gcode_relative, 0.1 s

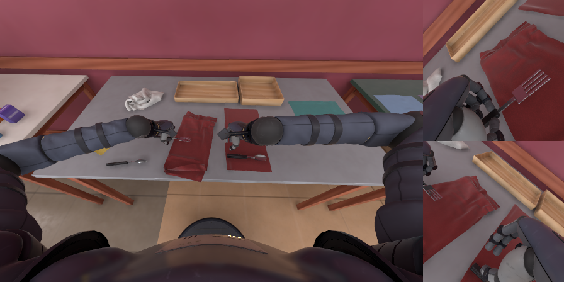R 438 -75 127, -3 14 -99, 98 18 0, 23, tips 15 28 124, 24 66 126, 6 66 125, -10 40 66, -21 39 59. L 516 192 52, -1 0 -100, -97 23 1, 3, tips 18 -33 106, 18 -59 107, 6 -44 64, -10 -42 57, -22 -41 52. Base. Head 0 54. Camera 123 0 584, 58 0 -81, 0 -100 0

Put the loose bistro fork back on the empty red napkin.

T1 G91 G1 X0.4 Y-4.2 Z1.0 A0.0 B0.0 C-0.5 S22.7
T2 G91 G1 X-8.1 Y-13.1 Z-1.3 A0.0 B-0.3 C-0.4 S0.3
